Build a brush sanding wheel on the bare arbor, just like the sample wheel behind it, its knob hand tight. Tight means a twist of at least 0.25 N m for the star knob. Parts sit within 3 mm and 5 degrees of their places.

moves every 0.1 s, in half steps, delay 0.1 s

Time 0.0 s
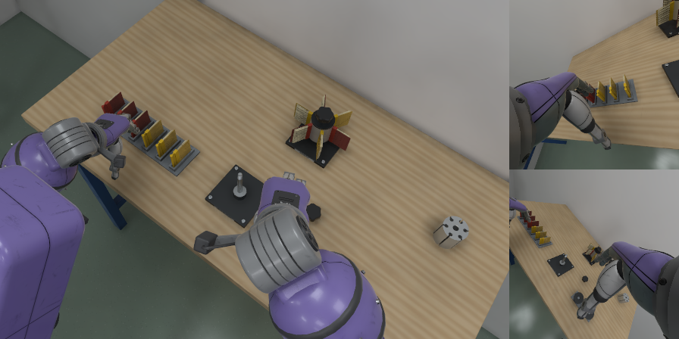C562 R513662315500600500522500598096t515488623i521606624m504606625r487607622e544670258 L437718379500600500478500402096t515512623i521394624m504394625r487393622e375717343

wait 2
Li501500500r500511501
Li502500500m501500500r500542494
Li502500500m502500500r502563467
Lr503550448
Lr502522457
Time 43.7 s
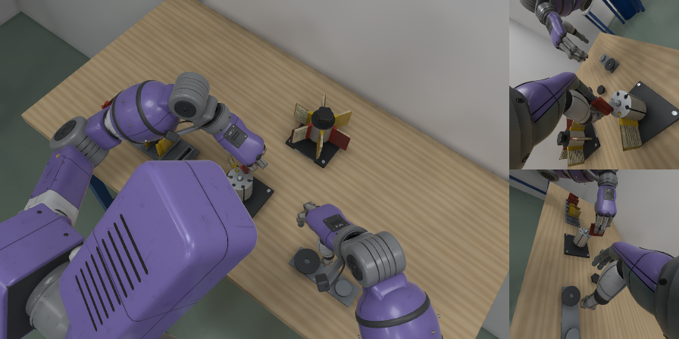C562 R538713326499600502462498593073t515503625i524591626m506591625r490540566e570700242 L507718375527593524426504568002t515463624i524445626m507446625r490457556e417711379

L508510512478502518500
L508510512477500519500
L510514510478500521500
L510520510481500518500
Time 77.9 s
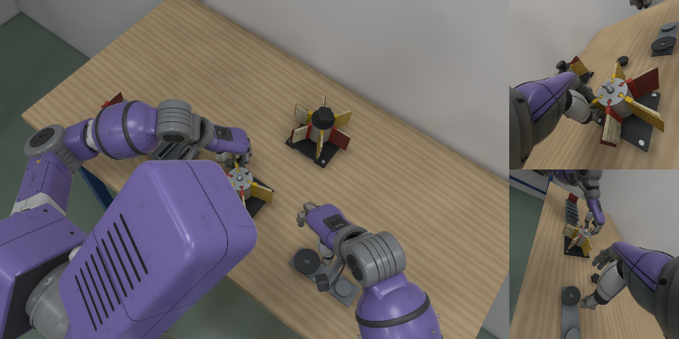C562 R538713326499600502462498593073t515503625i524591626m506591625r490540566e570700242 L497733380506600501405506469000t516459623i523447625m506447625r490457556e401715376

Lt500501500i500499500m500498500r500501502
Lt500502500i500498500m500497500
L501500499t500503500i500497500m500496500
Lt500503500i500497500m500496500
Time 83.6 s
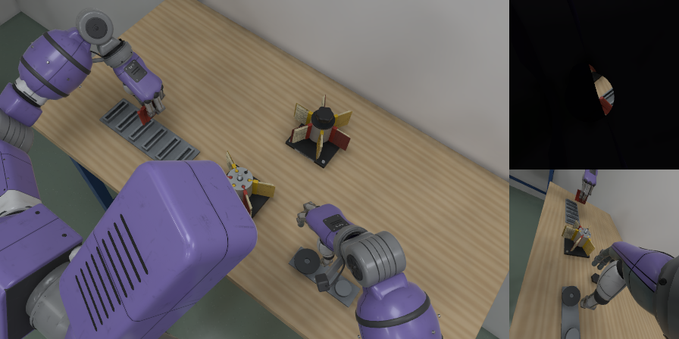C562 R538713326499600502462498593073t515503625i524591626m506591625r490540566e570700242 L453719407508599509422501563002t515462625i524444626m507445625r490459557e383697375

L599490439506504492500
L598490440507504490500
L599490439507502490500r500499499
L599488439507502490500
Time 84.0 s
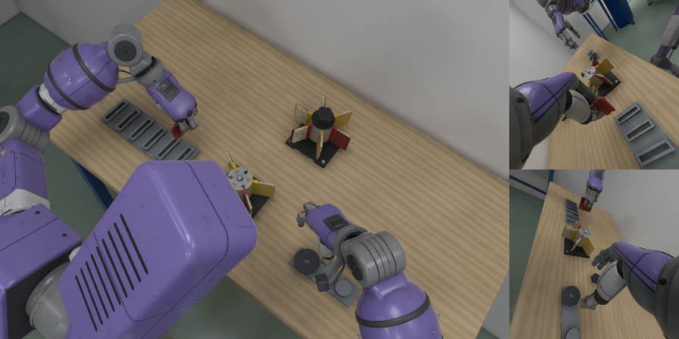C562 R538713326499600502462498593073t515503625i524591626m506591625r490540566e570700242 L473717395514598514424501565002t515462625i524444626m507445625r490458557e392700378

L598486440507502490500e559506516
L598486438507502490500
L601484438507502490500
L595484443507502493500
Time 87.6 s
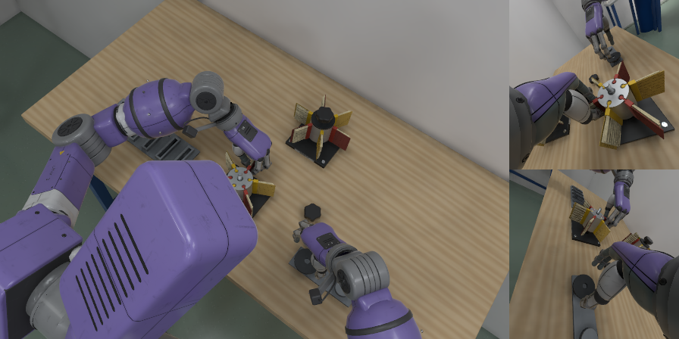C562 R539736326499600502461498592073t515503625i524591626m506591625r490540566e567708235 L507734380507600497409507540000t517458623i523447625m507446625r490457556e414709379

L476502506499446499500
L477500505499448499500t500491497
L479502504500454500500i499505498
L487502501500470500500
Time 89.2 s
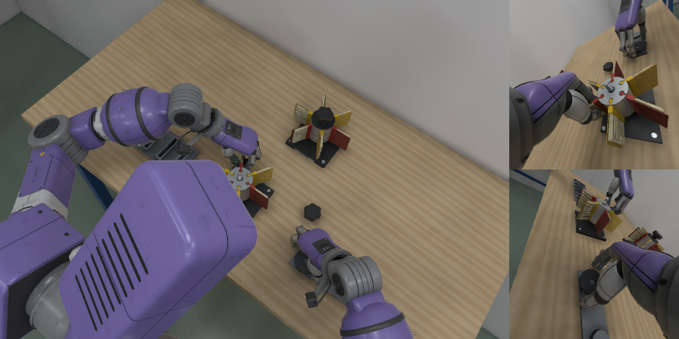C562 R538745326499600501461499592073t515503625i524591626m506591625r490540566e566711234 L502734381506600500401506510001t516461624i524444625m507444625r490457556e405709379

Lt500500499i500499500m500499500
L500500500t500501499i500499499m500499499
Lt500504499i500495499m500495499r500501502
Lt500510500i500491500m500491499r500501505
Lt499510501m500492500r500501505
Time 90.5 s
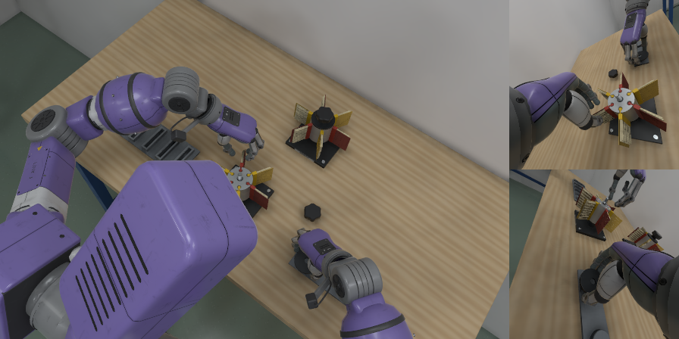C562 R538745326499600502461498592053t515512625i524580626m506580626r490540566e566711233 L499718383506600500401506510022t515472624i524435625m507434625r490460566e404701381

Rt500511499i499495500m500494499r500500497 L404488541500482503500
R500496500t501515498i499493500m500493498 L400500542500484503500
R500476500r500500497 L401506541497484503500
R499452501t501516498i500491499m500490498r500500497 L400508540497484503500
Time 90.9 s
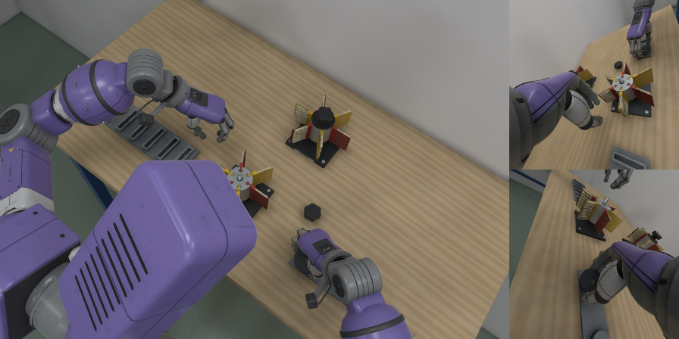C562 R538745326499600502461498592051t515513624i523579625m506580625r490540564e566710233 L479716391505600500400505497022t515472624i524435625m507434625r490460566e385698375

R487438512 L403506540500484503500
R475434529r500500497e511488555 L401506541500484503500
R458442551i499492499e507494587 L401506541500484503500
R444454566r500501497 L401508538498484504500
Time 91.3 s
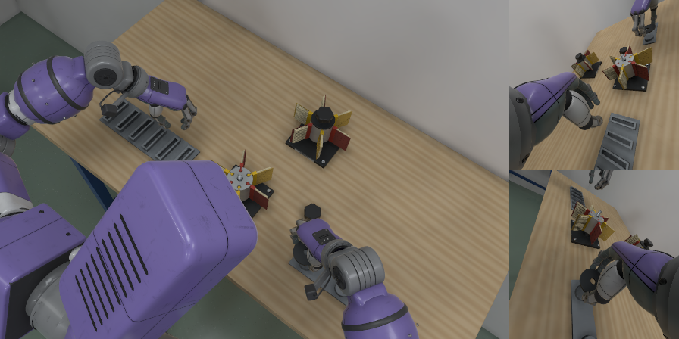C562 R535732330499600502461498592051t515513624i524578625m507579625r490540560e568708244 L459717400503600500401503486022t515472624i524435625m507434625r490460566e368691366

R434460573497498500500 L396506541500482503500
R433464572 L400504540500484503500
R433462572500498500500r500501498 L410502536500486503500
R433462572 L428504529500488503500
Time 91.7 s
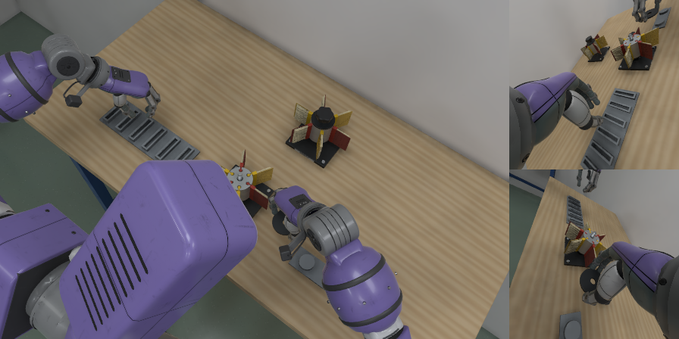C562 R522724345499600500461499592051t515513624i524578625m507579625r490541558e565708268 L438718408501600500403501474022t515472624i524435625m507434625r490460566e357681356

R433460575501498499500 L456504517
R433462572
R434466570500498500500
R442478563500498500500
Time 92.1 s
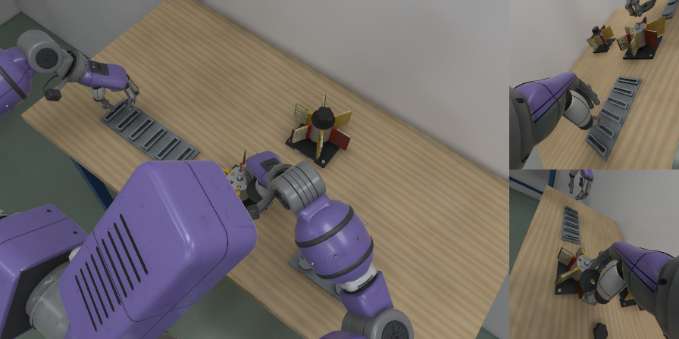C562 R507716360500600500459500591051t515513624i524578625m507579625r490542556e557702289 L430719411500600500405500470022t515472624i524435625m507434625r490460566e356678353

R461504543
R480526522
R496524507
R499510501
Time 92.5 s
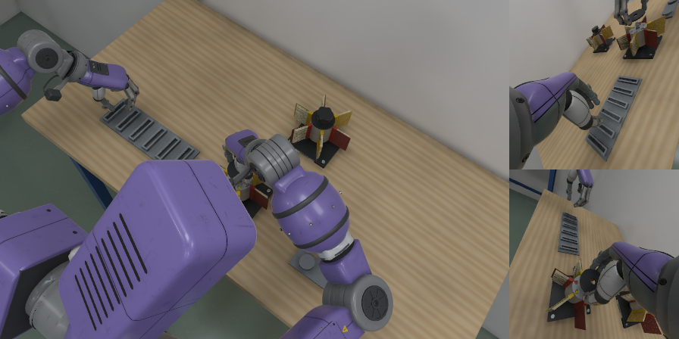C562 R500718368500600500459500591051t515513624i524578625m507579625r490542556e553703295 L430719411500600500405500470022t515472624i524435625m507434625r490460566e356678353

R500502500
hold
hold
R501506499501498501500e504500493
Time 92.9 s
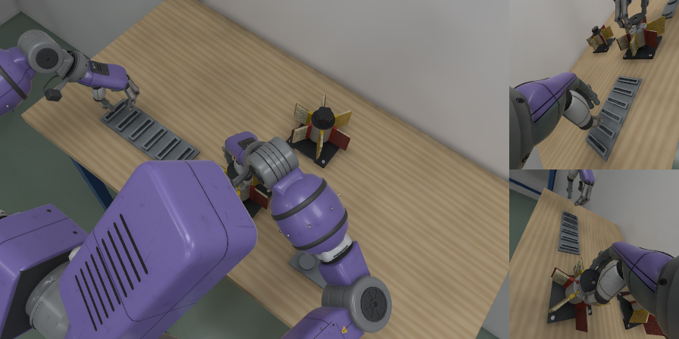C562 R500718368500600500459500591051t515513624i524578625m507579625r490542556e553703294 L430719411500600500405500470022t515472624i524435625m507434625r490460566e356678353

R502512496
R502516496500498503500
R501516499
R501516501
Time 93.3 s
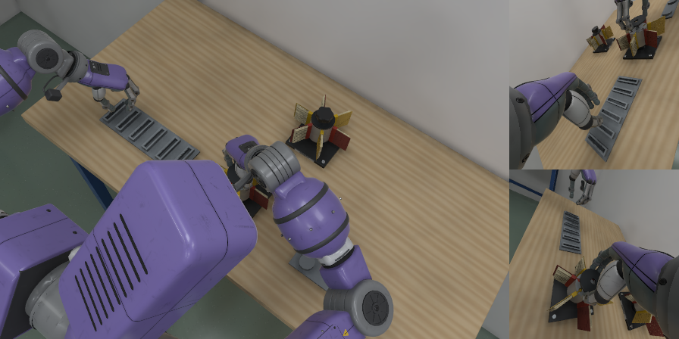C562 R501721368498600501457499590051t515513624i524578625m507579625r490542556e553705293 L430719411500600500405500470022t515472624i524435625m507434625r490460566e356678353

R500518500
R499518499
R499516499t500512499i499494499m500493499r500501500
Rt500504500i500498500m500498500
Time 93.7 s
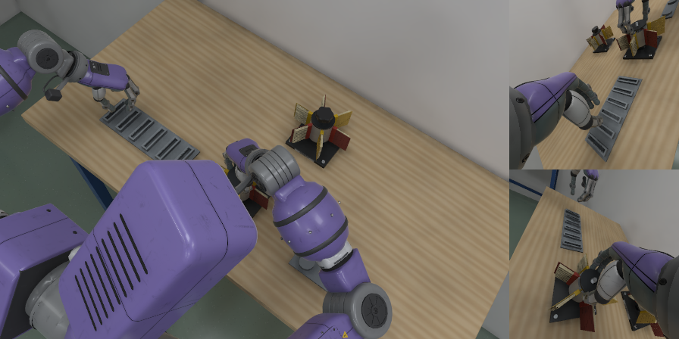C562 R500724368498600501457499590051t515513624i524578625m507579625r490542556e553707292 L430719411500600500405500470022t515472624i524435625m507434625r490460566e356678353

Rt500499500i500501500m500501500r500499500
Rt500499500i500502500m500501500r500499500
Rt500499500i500502500m500502500
R500502500t500498500i500503500m500503500
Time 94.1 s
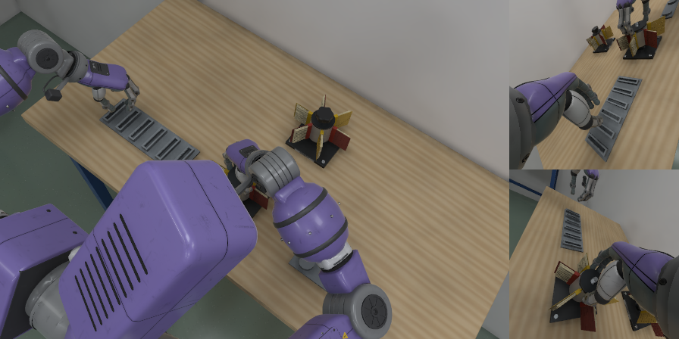C562 R501724368498600501457498590055t515510625i524579625m507581625r490542556e553707292 L430719411500600500405500470022t515472624i524435625m507434625r490460566e356678353

Rt500495500i500508500m500505500r500500502
Rt500493500i500513500m500508500r500499505
Rt500495500i500510500r500498506
Ri500503500r500499506
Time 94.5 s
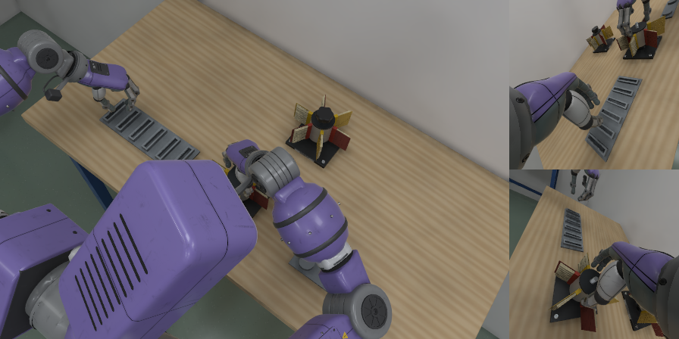C562 R501725368498600501457499590071t515504625i524591625m507589625r490541561e553707292 L430719411500600500405500470022t515472624i524435625m507434625r490460566e356678353

R500496500r500500505
R500474500r500500503
R504454499t500502500i500497500m500497500r500500502
R530456491500498500500t500504500i500495500m500495500
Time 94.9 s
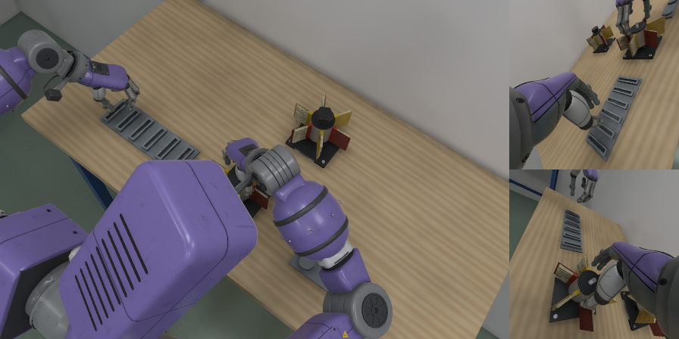C562 R501720367498600501457499590071t515504625i524590625m507589625r490540565e554704293 L430719411500600500405500470022t515472624i524435625m507434625r490460566e356678353

R561478483t500504500i500495500m500495500
R586506477500498500500t500504500i500496500
R593528476499496499500t500502500i499498500
R595540476t500507500i499496500m500496499r500500499
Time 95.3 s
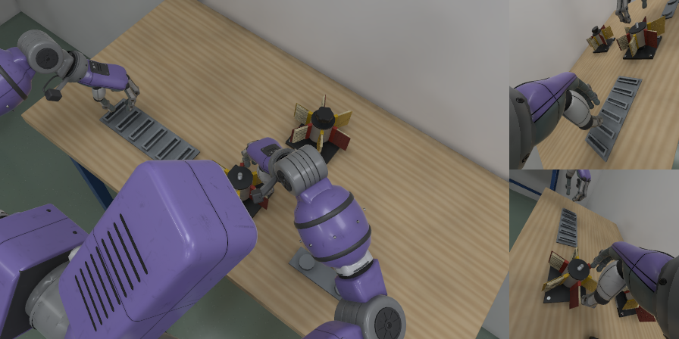C562 R516720363499600501455499589061t515508625i524584625m507584625r490540566e559705283 L430719411500600500405500470022t515472624i524435625m507434625r490460566e356678353

R594542477499496499500t499500500i500499500m500499500r500499500
R594542474t499500500i500501500m500501500r500500501
R588540474501498499500t500498500r500500501
R574538479501498499500i500501500e515506455
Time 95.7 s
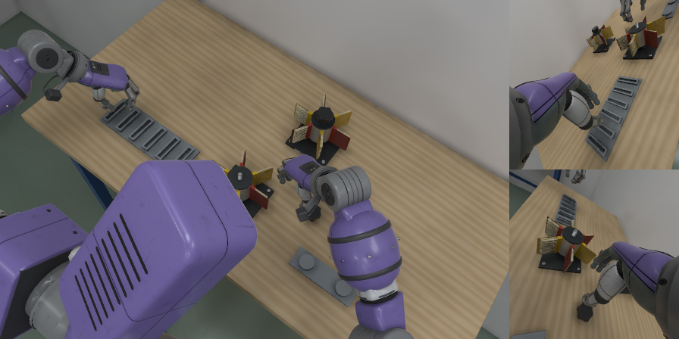C562 R536728358499600501454499589059t515510625i523584625m507584625r490540566e564709271 L430719411500600500405500470022t515472624i524435625m507434625r490460566e356678353

R553536486499498499500
R531538490 L499500501
R513536493
R504524496
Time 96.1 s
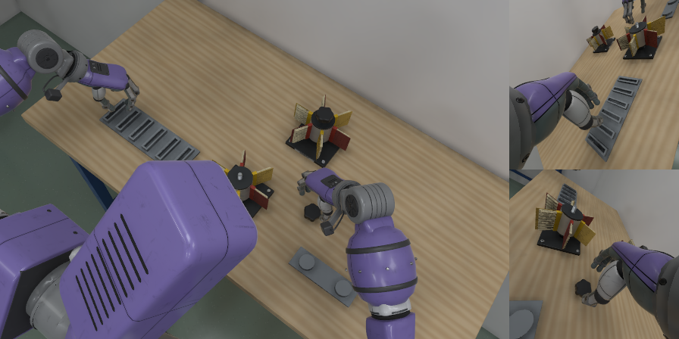C562 R543736356500600500453500588060t515509625i524584625m507584625r490540566e565711266 L430719411500600500405500470022t515472624i524435625m507434625r490460566e356678353

R501510499
hold
hold
hold
R499520501
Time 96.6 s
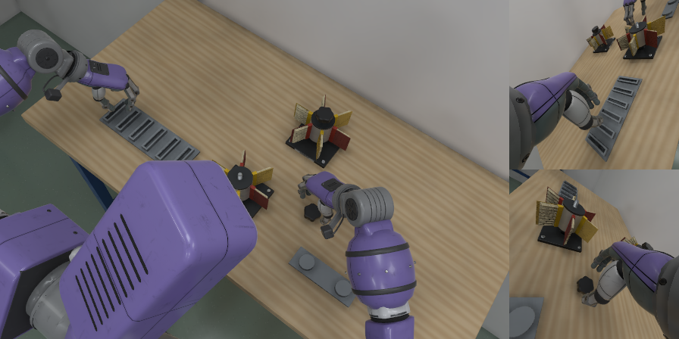C562 R544737355500600500453500588060t515509625i524584625m507584625r490540566e565711266 L430719411500600500405500470022t515472624i524435625m507434625r490460566e356678353

R498540504
R497544503
R499532501
R500518500
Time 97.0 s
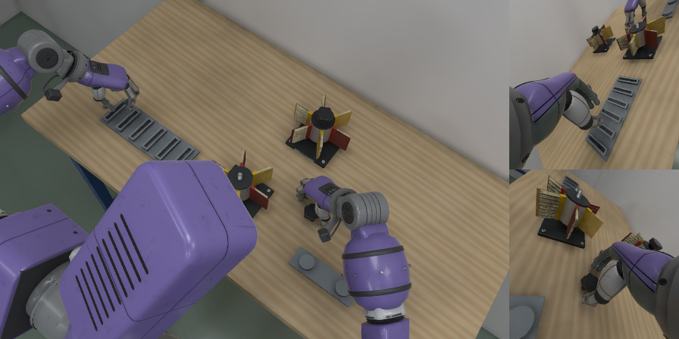C562 R543745356500600500453500588060t515509625i524584625m507584625r490540566e564714265 L430719411500600500405500470022t515472624i524435625m507434625r490460566e356678353

hold
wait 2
R501500499500502500500t500505500i500494500m500495500
Rt500510500i500489500m500489500
R503502500499502501500t500511500i500488500m500488500
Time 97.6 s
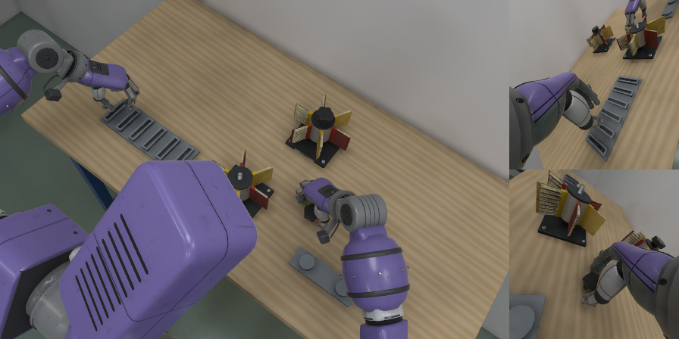C562 R543746356500600500453500588054t515512625i524581625m507581625r490540566e563715265 L430719411500600500405500470022t515472624i524435625m507434625r490460566e356678353

Rt500511500i500493500m500489500
R500500500t500503500i500495500m500495500
Rt500499500i500499500m499500500
Rt501509498i500496499m499496498r500500498
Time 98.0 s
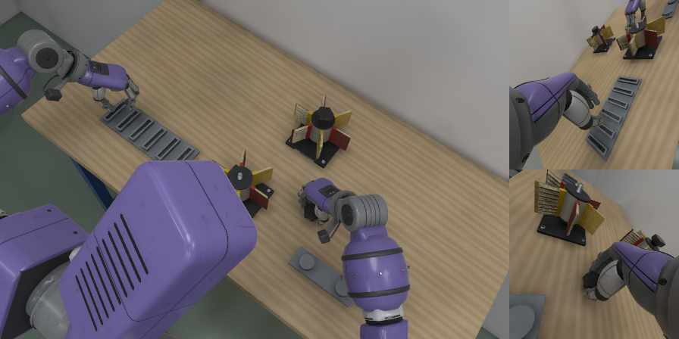C562 R543746356499600499454500589036t515520625i524571626m507571626r490540566e563715265 L430719411500600500405500470022t515472624i524435625m507434625r490460566e356678353

R500496500t502520495i499492498m500492497r500500497
R500474500t502525493i499488497m500488496r500500497
R497450500t501519495i499490498m500490497r500500497
R481432507501494499500t500515496r500500497
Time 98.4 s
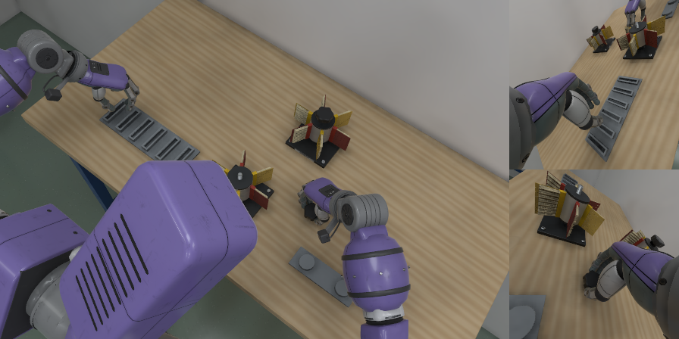C562 R544742356499600500454500589032t515523624i524570625m506570625r490540563e564713266 L430719411500600500405500470022t515472624i524435625m507434625r490460566e356678353

R460428513500484500500t501515497i499491498m500491498r500500497
R434434521500474500500t501515497i499492498r500500497
R413444524500466500500m500492498r500501497
R406450526500462500500t501515497i499494499r500501497
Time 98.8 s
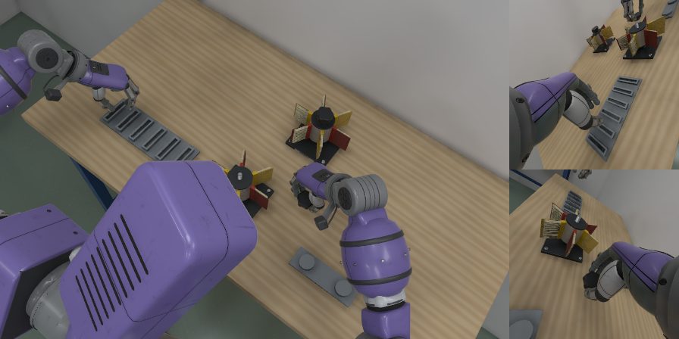C562 R534729359500600500443500582033t515522624i524569625m507570625r490540559e562708276 L430719411500600500405500470022t515472624i524435625m507434625r490460566e356678353

R404450527500460500500t501514497m499493498e471470574
R410452527500462500500t501513497r500501498e468466571
R412450526501462501500i499494499m500494498
R419454522500466500500t501512498r500501499
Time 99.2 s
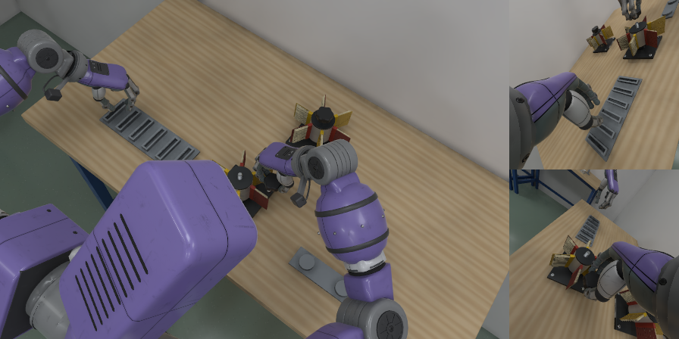C562 R514718364500600500422500563033t515522624i524569625m506570625r490542556e556701291 L430719411500600500405500470022t515472624i524435625m507434625r490460566e356678353

R427462519500468500500r500501499
R449486513500480500500
R473508506501492501500i499495499r500501500
R490512501501498501500
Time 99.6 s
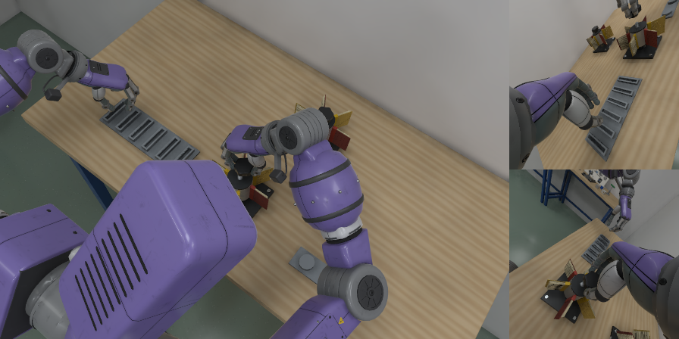C562 R501713368500600500412500547033t515521624i524569625m507570625r490543555e549699300 L430719411500600500405500470022t515472624i524435625m507434625r490460566e356678353

Rt502511498
hold
hold
R500508500m500495499
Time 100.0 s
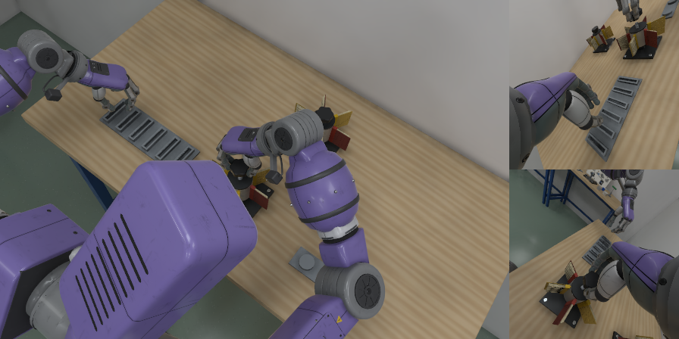C562 R500714368500600500412499547033t516521624i524569626m507570625r490543556e549699300 L430719411500600500405500470022t515472624i524435625m507434625r490460566e356678353

R500514500500500497500
R499518499
R499518499
R500518500
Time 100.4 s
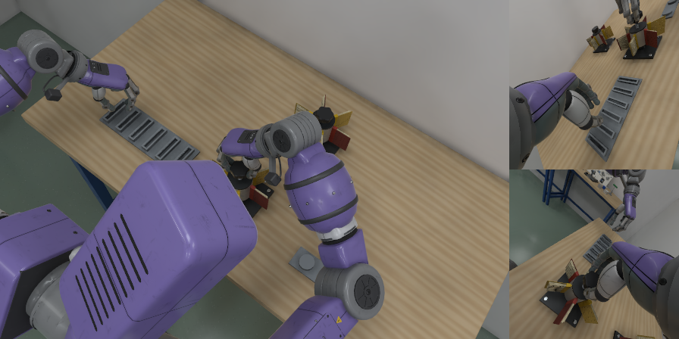C562 R500717368501600500412501547033t516521624i524569626m507570626r490543556e549701299 L430719411500600500405500470022t515472624i524435625m507434625r490460566e356678353

R500516500500504500500
R500510500500530500500t500510498
R500504500500558500500
R500502500500578500500
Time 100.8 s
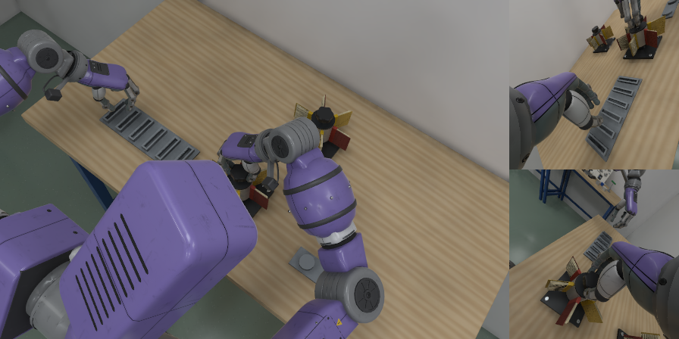C562 R501719368501600500419501558033t515521624i524568625m507570625r490543556e551703296 L430719411500600500405500470022t515472624i524435625m507434625r490460566e356678353

R501502501500588500500t502512498m499494498
R501502501499592499500t502514498
R503502500499592499500t502515497i499494498m499493497
R501502499500594500500
